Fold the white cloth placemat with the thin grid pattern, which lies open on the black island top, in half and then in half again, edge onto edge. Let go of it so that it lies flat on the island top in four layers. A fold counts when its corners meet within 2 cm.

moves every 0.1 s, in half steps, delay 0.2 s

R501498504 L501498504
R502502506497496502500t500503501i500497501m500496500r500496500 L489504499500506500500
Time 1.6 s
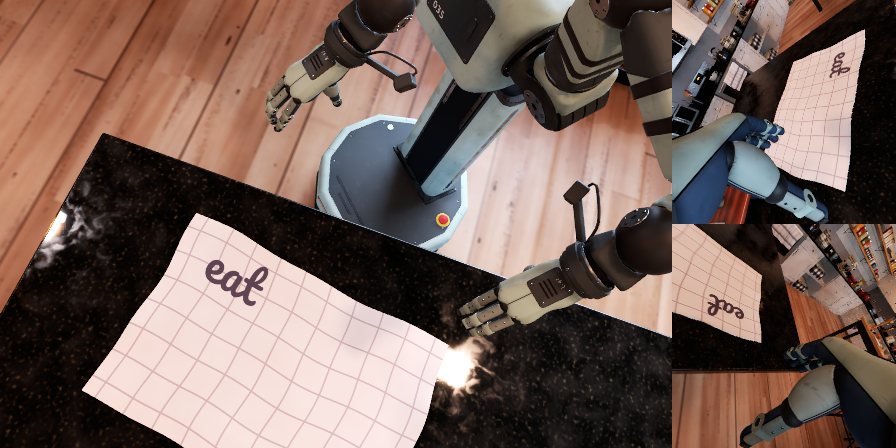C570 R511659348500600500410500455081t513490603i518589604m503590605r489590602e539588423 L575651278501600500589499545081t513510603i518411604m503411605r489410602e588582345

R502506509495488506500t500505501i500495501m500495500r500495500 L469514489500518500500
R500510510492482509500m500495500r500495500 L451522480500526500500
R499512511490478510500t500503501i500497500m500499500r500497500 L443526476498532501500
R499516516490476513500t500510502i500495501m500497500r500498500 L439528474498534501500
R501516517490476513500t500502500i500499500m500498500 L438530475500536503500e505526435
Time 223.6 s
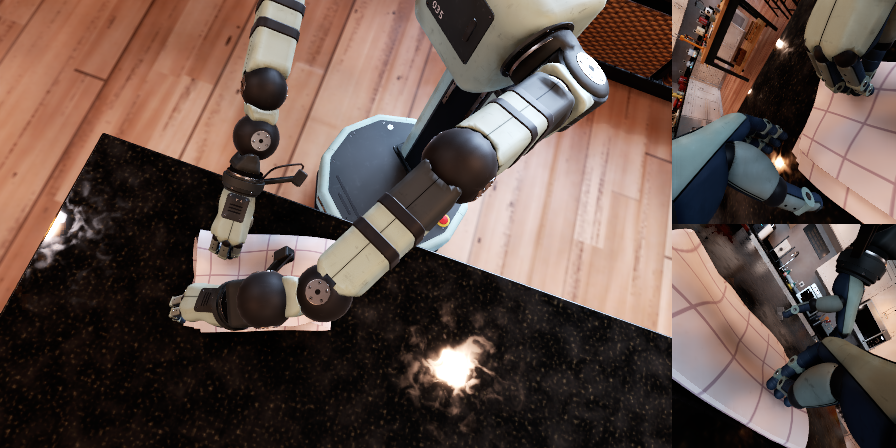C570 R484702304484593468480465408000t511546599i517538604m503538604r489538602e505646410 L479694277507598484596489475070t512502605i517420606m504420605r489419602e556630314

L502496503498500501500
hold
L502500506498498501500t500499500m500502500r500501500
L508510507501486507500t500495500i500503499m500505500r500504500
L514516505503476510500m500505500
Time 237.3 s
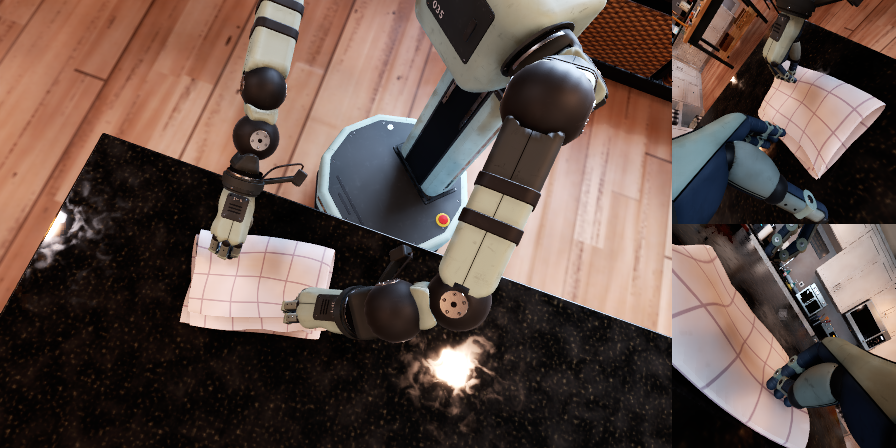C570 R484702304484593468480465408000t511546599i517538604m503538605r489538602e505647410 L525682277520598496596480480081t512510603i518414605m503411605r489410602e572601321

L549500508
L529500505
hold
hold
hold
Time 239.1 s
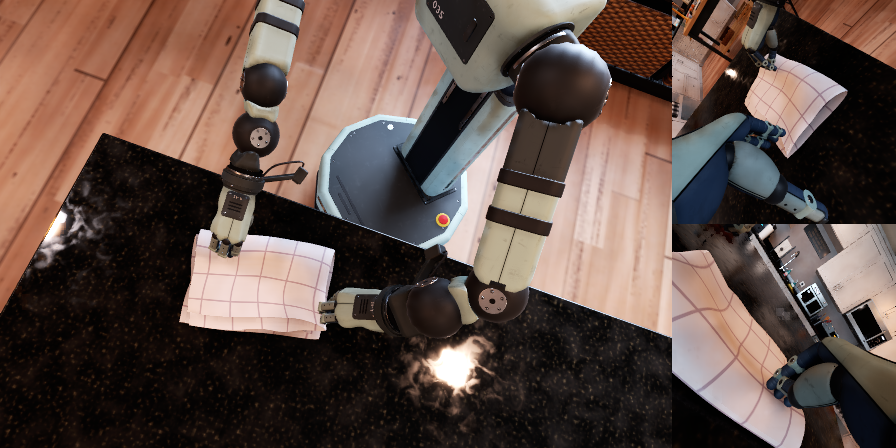C570 R484699304484594468480466408000t511546599i517538604m503538605r489538602e505645410 L535687277521598497597479485081t512510603i518414605m503411605r489410602e573598324

R515448562500512500500 L499532498
R516454569500510500500 L503530498
R517460571500508500500t505514491i499488493m501495495r500504500e478472560 L504528499
R519466574497506500500t503507496i500493497m501497497 L503522500
R520474575497502500500t501500499i501497499m500499498 L501516502
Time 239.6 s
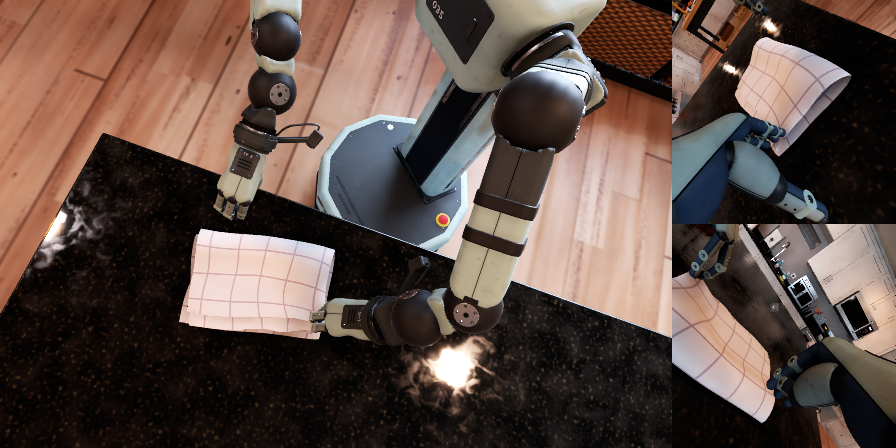C570 R487686318481593470473465410000t511546599i517538603m503538605r489538602e499634422 L534697276521598497597479486081t512510603i518414605m503411605r489410602e570604319

R521478572498500501500t499491502i501502501m500501500 L501510502
R521480567498500501500 L502506503
R519484557498500501500i499502501 L502504503
R513486546t498493503 L501502502m500499501
R508492527i500501501 L501494502m500499501
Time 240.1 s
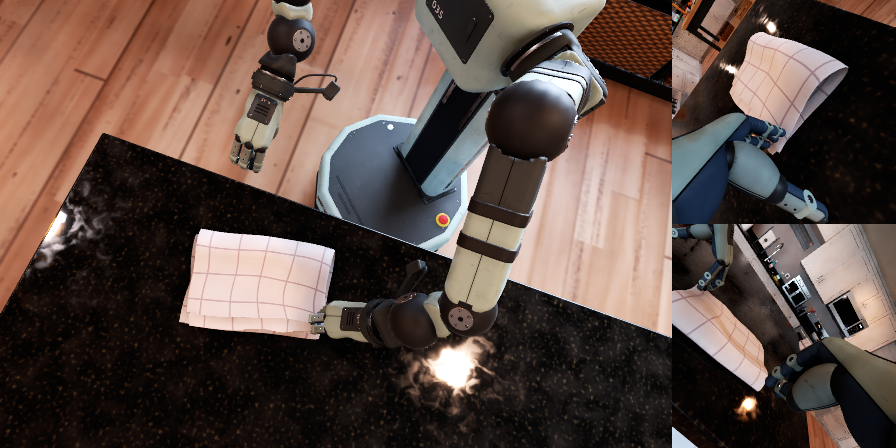C570 R492680336480592468471463412000t512544599i520540605m503539604r489542602e494628439 L534700275520598497597479485081t512510603i518414605m503411605r489410602e569606318

R503496510499500498500t498493502 L501482502
R501500502i501501500 L501468502
Rm499502501 L501454502
Rt497493501 L499444506
Ri501503501 L495442506
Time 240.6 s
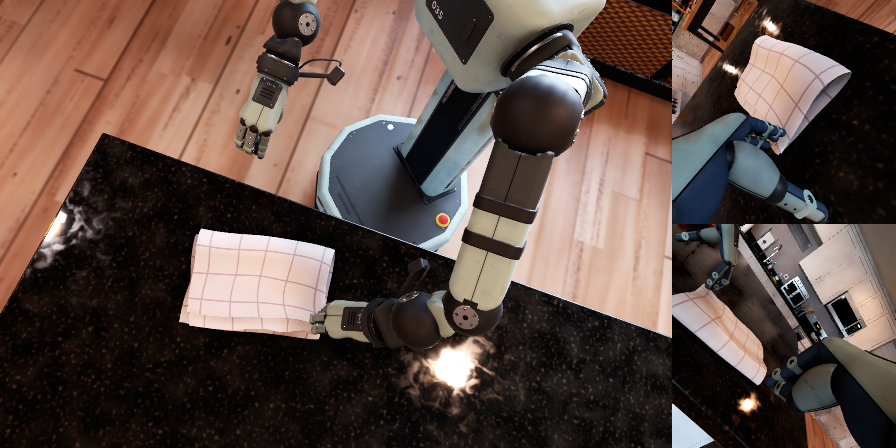C570 R493679340480592467471462412000t512543598i520540605m503539604r489542602e494626444 L534696275521598497597479486081t512510603i518414605m503410606r489410602e570605319

L494460505
Rt497494502i502503501
hold
Ri501503501
Ri501503501m500502501
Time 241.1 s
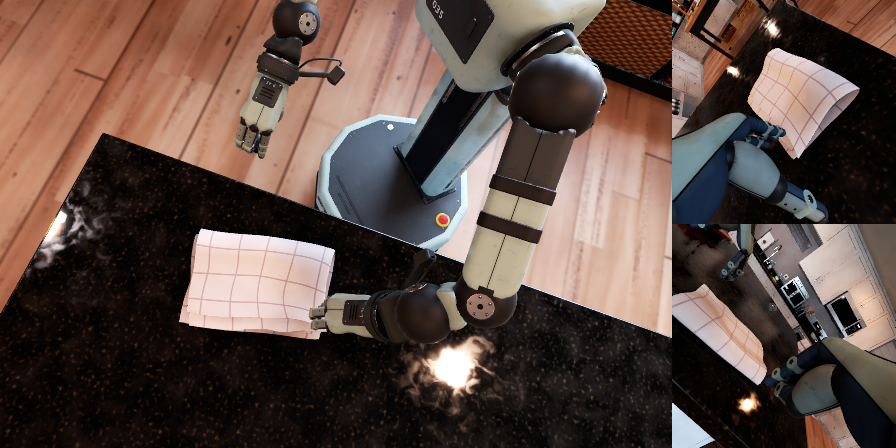C570 R493679340480592467471462412000t512542598i521540605m503538604r489542602e494626444 L533687276521598497597479486081t512510603i518414605m503410606r489410602e573600322

hold
Rt496494501
L504496505
hold
Rt496494502
Rt496495502
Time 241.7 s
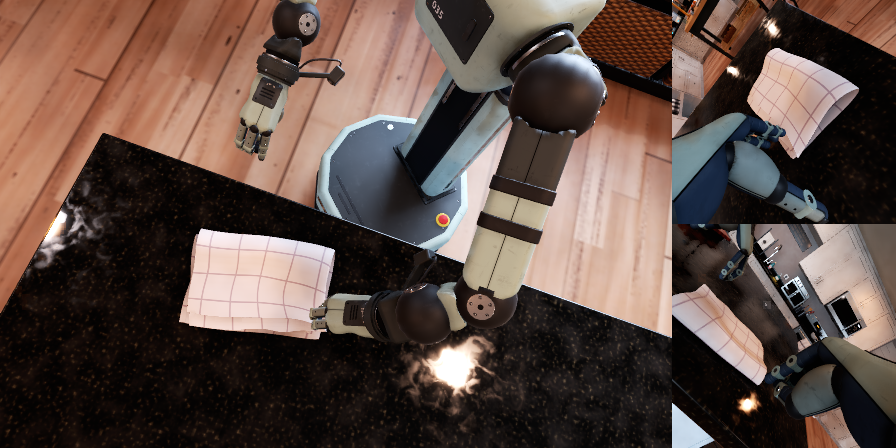C570 R493679340480592467471462412000t512541597i522543606m503538603r489542602e494626444 L533687276521598497597479486081t512510603i518414605m503410606r489410602e573600322

hold
L490498503498492501500t500497501i500502500m500504500r500504500
L468498505500480503500t500496501i500503500m500505500r500505500
Ri500499500 L452496507500470503500t500496501i500502500
Rt496495503 L446496506500466503500t500497501i500498499m500499500r500503500
Ri499499500 L445496507498466504500t500489502i500499500m500502500
L446496506499466506500t500498500i500494498m500501500r500501500
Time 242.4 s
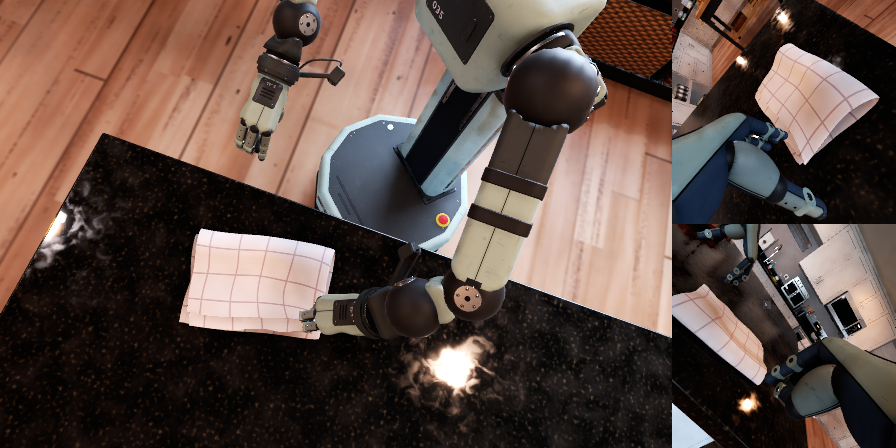C570 R493679340480592467471462412000t512540597i522543606m503538603r489542602e494626444 L527687276520598499598480498077t513507604i517420607m503414606r489414602e571600324

L448496505499466506500i500497499m500503500r500501500
L448496505499466506500t500491501i500502500m500503500
L446498506498466504500t500502500i500495499m500501500
L448500508500464503500t500503499i500496498
L451502508500464503500t500495500i500497499m500502500
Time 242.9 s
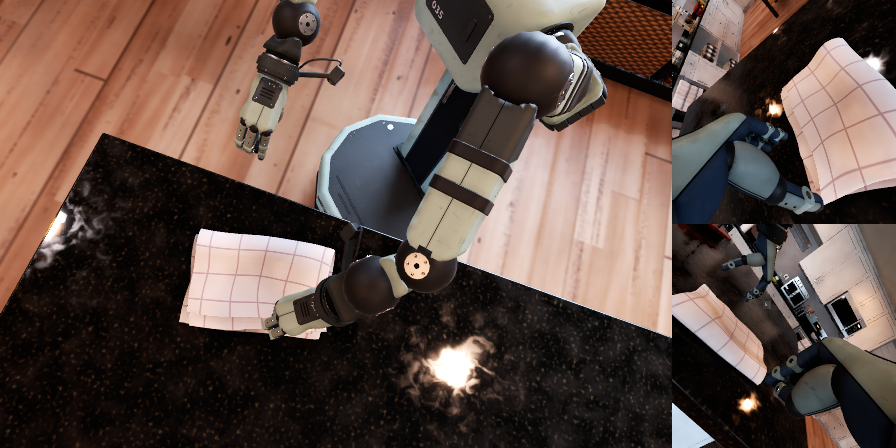C570 R493679340480592467471462412000t512540598i521542606m503538604r489542602e494626444 L513686277515599504594484529071t513501605i517421607m503416606r489416602e566601329

L454504506500466500500t501481500i500506501m500506500
L454506506500466500500t500503499i501494498m500500499
Rt496496502 L456508506500466500500i501494498m500498500
L455510507500464500500
L456510506500466500500
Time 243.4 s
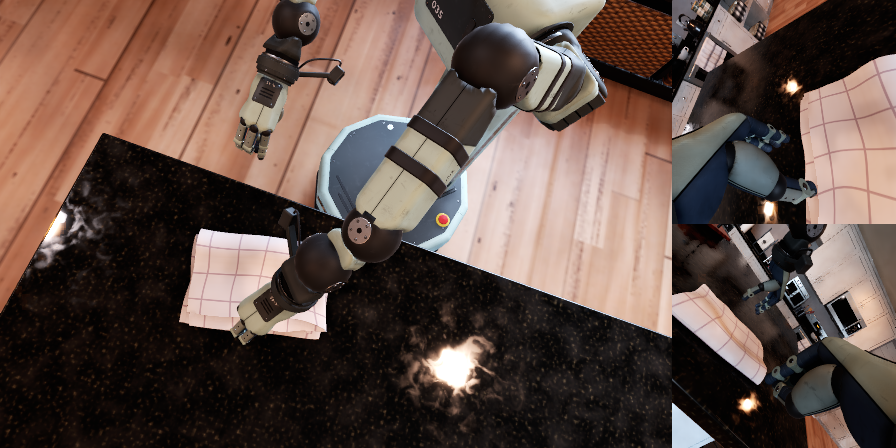C570 R493679340480592467471462412000t512540598i521542606m503538604r489542602e494626444 L499687278512599508581485557056t513491606i517424608m504420605r489416602e559605333

L456510506500466500500
L456510506500466500500
L458510505500466500500t500501500
Rm500502501 L461510505500466500500
L465510504500468500500
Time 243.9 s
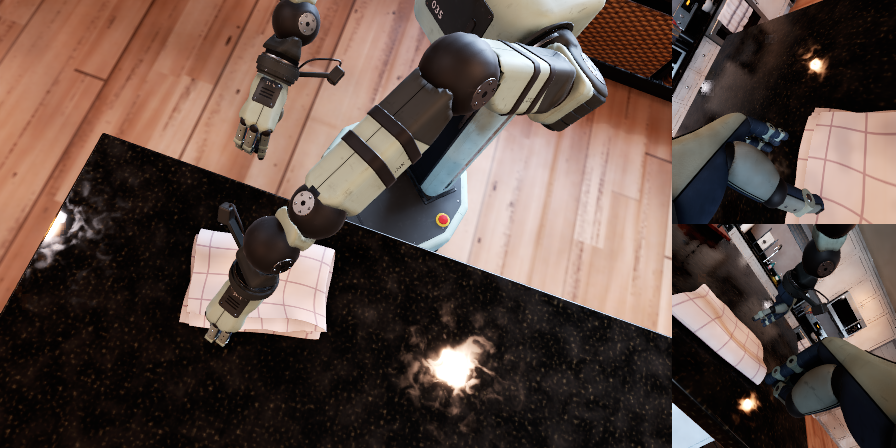C570 R493679340480592467471462412000t512541598i521542606m503538604r489542602e494626444 L487690279509599512558485580073t513504604i518420607m503417605r489416602e552613336

L468512505500474500500
L477518503500482500500
L490526503500492500500
L498522501
L501510502
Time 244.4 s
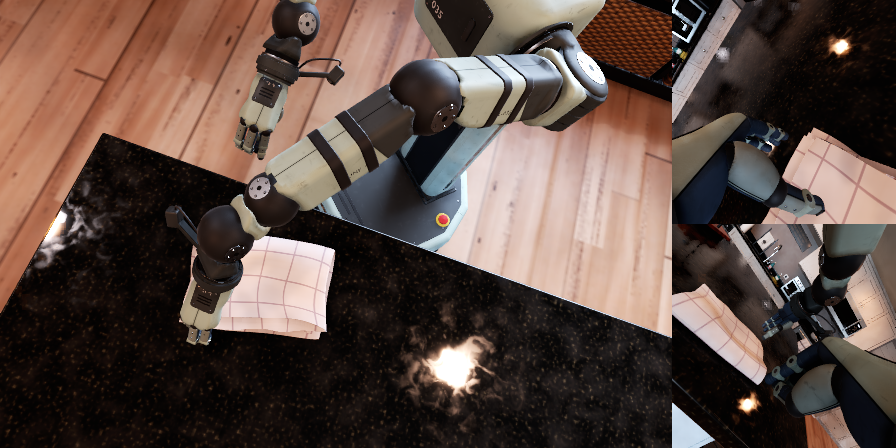C570 R493679340480592467471462412000t512541598i521542606m503538604r489542602e494626444 L477694280506599515536484592074t512505604i518420607m503417605r489416602e546625335

hold
hold
hold
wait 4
L502508499494500502500
L499520498490500503500
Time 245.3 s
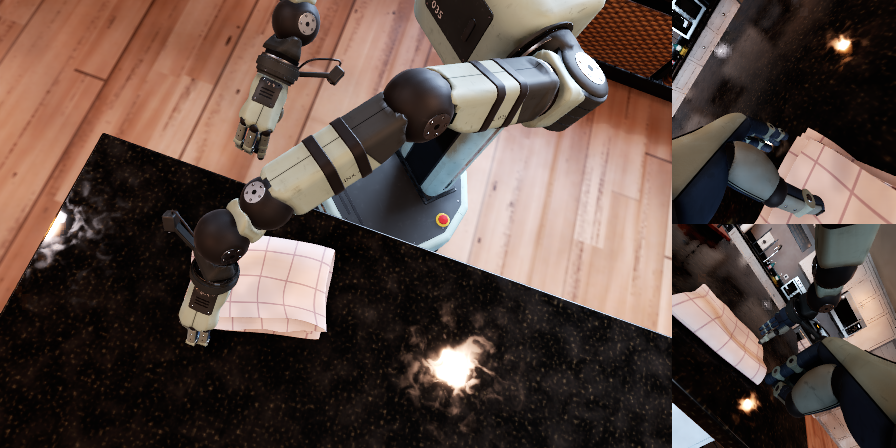C570 R493679340480592467471462412000t512541598i521542606m503538604r489542602e494626444 L476697280506599515536484592074t512505604i518420607m503417605r489416602e545628334

L500524500
L501520502
L503514500
Rt495495501 L504510502
L504508502
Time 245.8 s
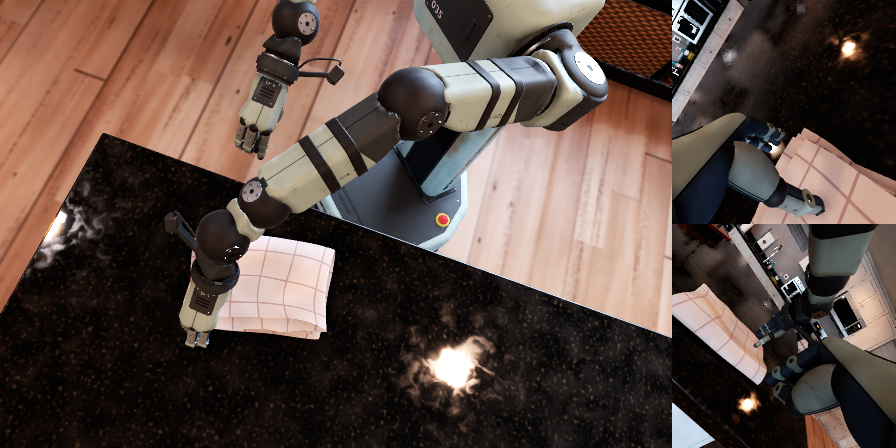C570 R493679340480592467471462412000t512541598i521542606m503538604r489542602e494626444 L476702279505599510536489593074t512505604i518420607m503417606r489416602e544630336

L504508502
hold
hold
Lt501492500i500495498
L504506502498500501500t503481501
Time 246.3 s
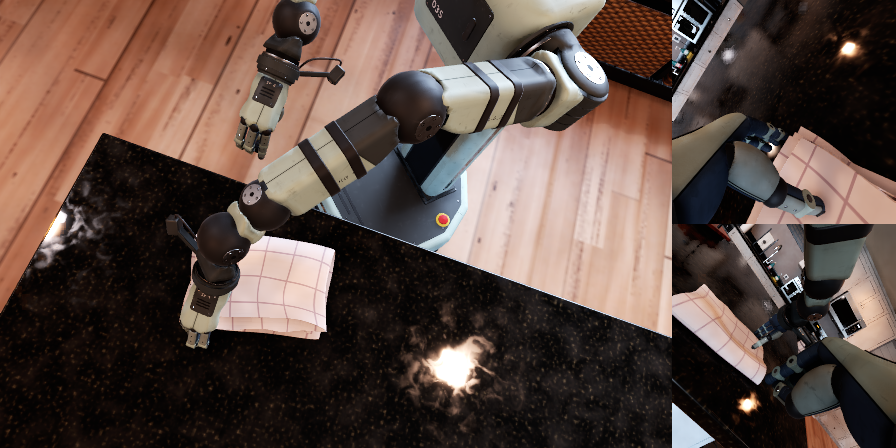C570 R493679341480592467471462412000t512540598i521542606m503538604r489542602e494626444 L476703279504599510536489593074t513505604i518420607m503417606r489416602e544631335

hold
hold
Lt502488500
hold
hold
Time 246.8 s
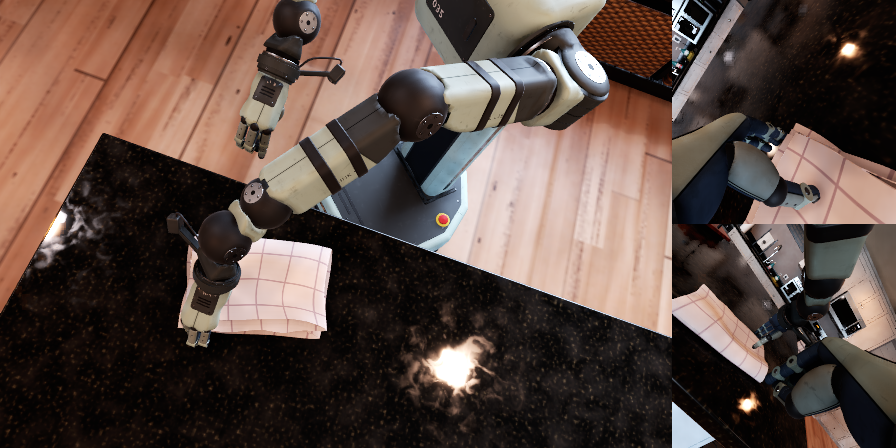C570 R493678341480592467471462412000t512540598i521542606m503538604r489542602e494626444 L476703280504599510536489593065t514495605i518418606m503417605r489416602e544631335

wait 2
L504500499
L504494499
Rt496496502 L503488498
L502482496
L503478498
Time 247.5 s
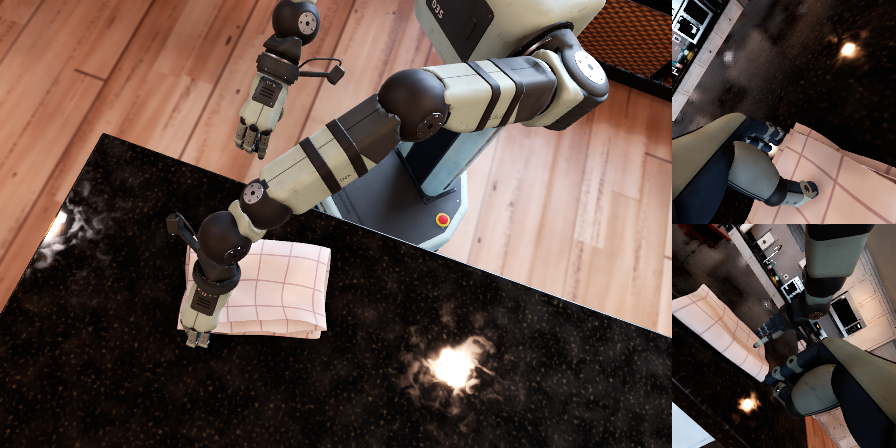C570 R493679341480592467471462412000t512540598i521542606m503538604r489542602e494627444 L476702279504599510536489593062t515491605i518418606m503417605r489416602e544630336

L504476499
L504484499
hold
hold
hold
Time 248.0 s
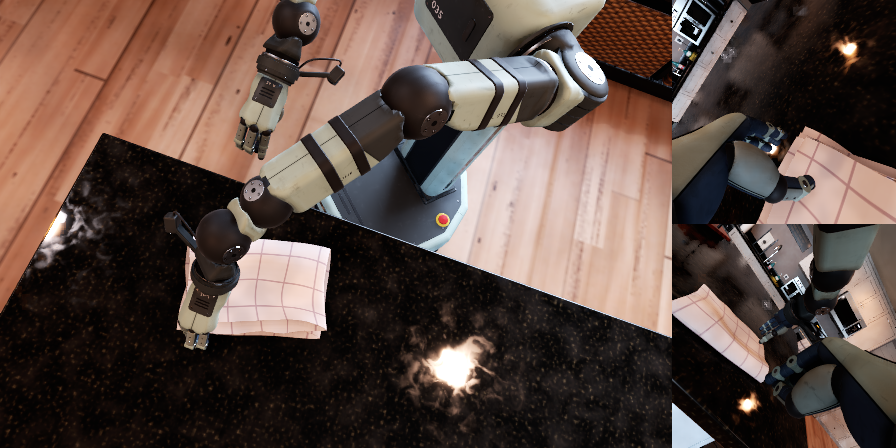C570 R493679340480592467471462412000t512540598i521542606m503538604r489542602e494626444 L476698278504599510536490593057t515486605i518418606m503417605r489416602e545628336

L500498503499512498500t497513500i500503499m500505500r500505500
L500496503499526498500t497517500i500500499m500501500r500501500
L500494503498534497500
L500496503498534497500
L498496501498534497500
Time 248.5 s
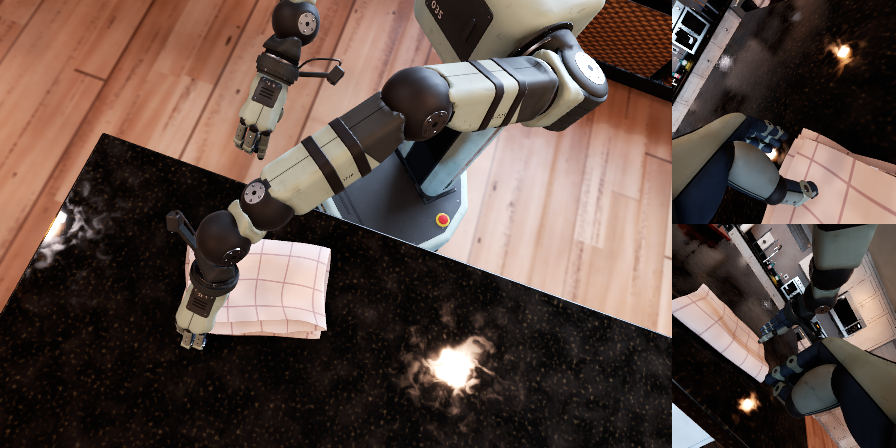C570 R493679340480592467471462412000t512540598i521542606m503538604r489542602e494626444 L475698278506599509544490589063t514496605i518420606m504420606r489419602e545628335

L498498501499534498500
L498496501499534498500
L498496501499532498500
L501496502499520498500
hold
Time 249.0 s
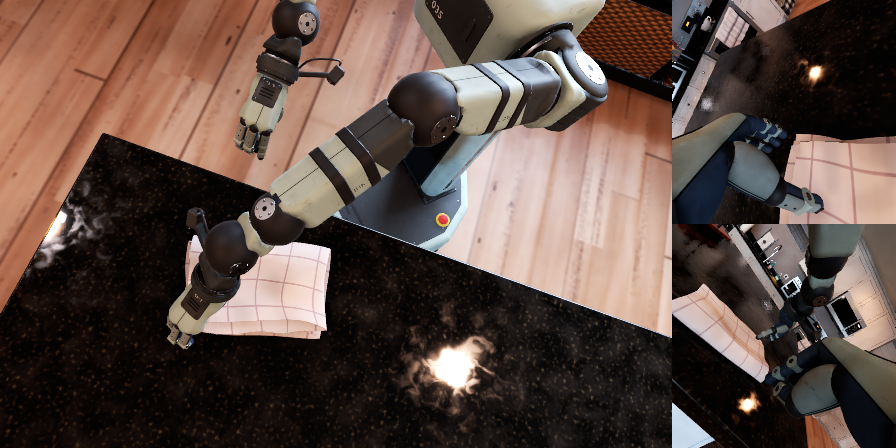C570 R493679340480592467471462412000t512540598i521542606m503538604r489542602e494626444 L474697278511599505569489572072t512503605i518418605m504418606r489418602e547627332

hold
L501510502
L501522502
L501526502
L501518502
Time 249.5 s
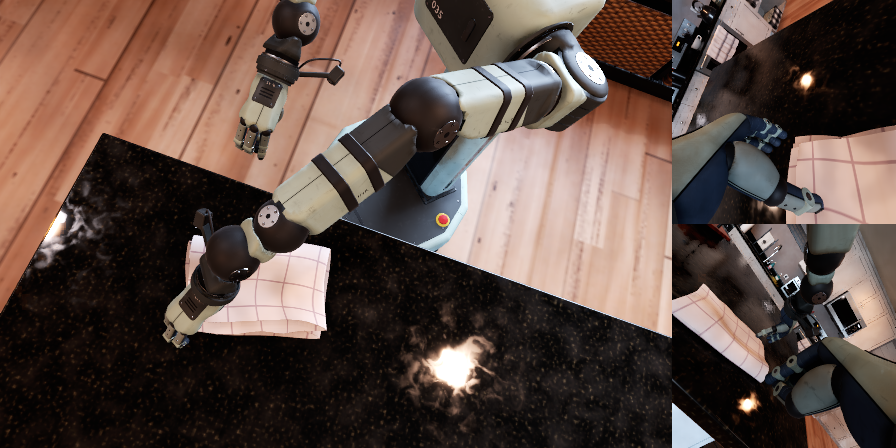C570 R493679340480592467471462412000t512540598i521542606m503538604r489542602e494626444 L474698278512599503575489565073t512503605i518418605m504418606r489418602e547627331

L502514503
L502508503
L502506503
L502506503
hold
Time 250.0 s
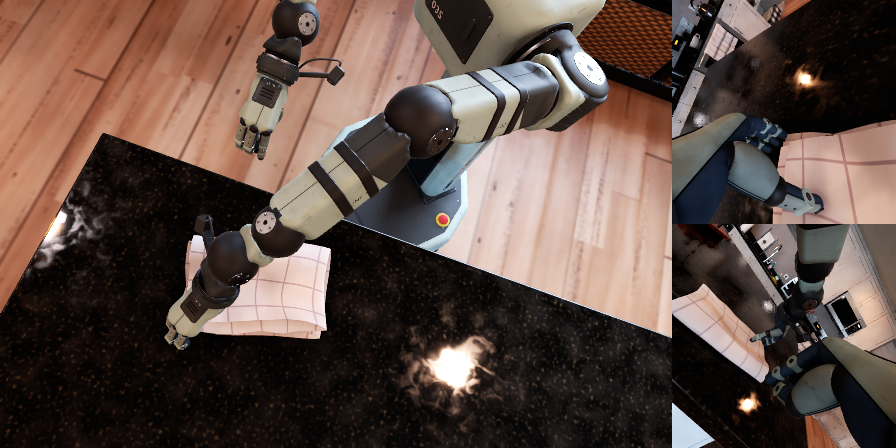C570 R493679340480592467471462412000t512540598i521542606m503538604r489542602e494626444 L474703278512599503575489565073t512503605i518418605m504418606r489418602e546630330

Lt501500500i500499500
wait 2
Lt503487501
L504506502t503486501
Lt503487500
hold
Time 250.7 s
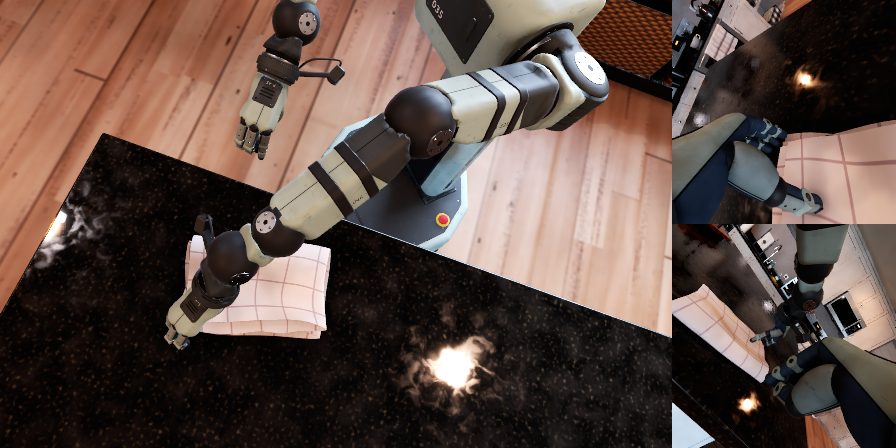C570 R493679341480592467471462412000t512540598i521542606m503538604r489542602e494626444 L474703278511599503575489565071t512501605i517418606m504418606r489418602e546631330

hold
Lt502493500
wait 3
Lt503488500
hold
hold
Lt502491500
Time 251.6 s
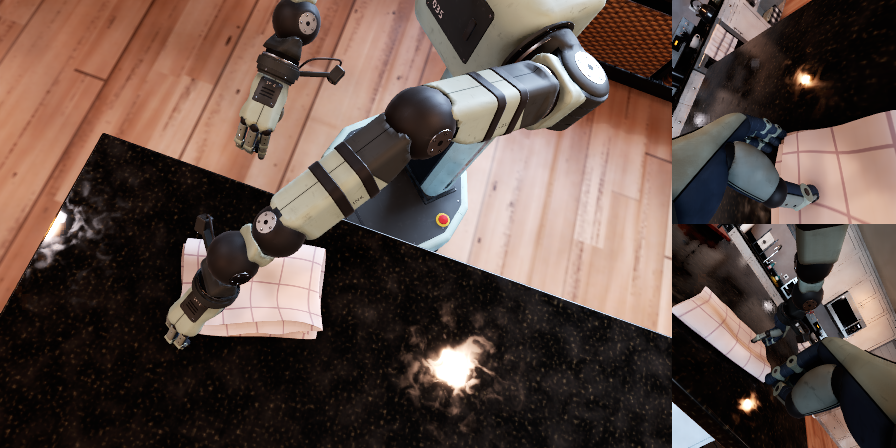C570 R493679341480592467471462412000t512540598i521542606m503538604r489542602e494627444 L474703278512599503575489565064t514494604i517417605m503418605r489418602e546631330

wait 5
L503502500
L503496500
L504492502
R501498502 L502490503
L502484503
L502478503
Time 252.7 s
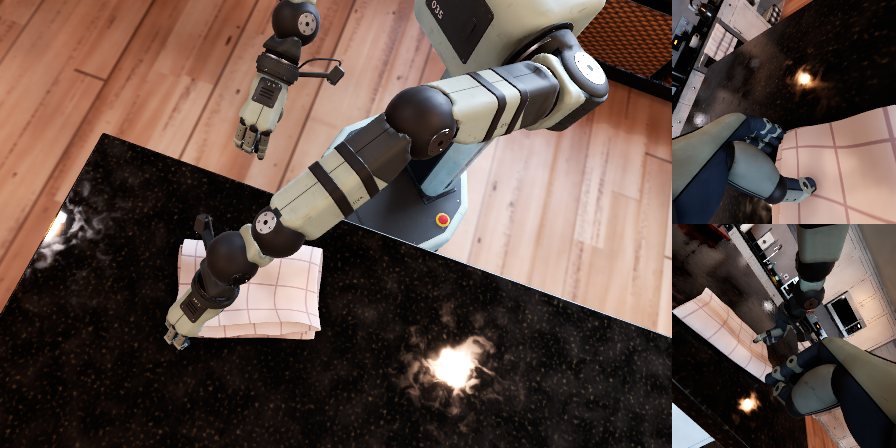C570 R493679340480592467471462412000t512540598i521542606m503538604r489542602e494627444 L474702278512599504575489565058t515488605i517417605m503417605r489418602e546630330

L504472502
L504474502
L504482502
L502492503
hold
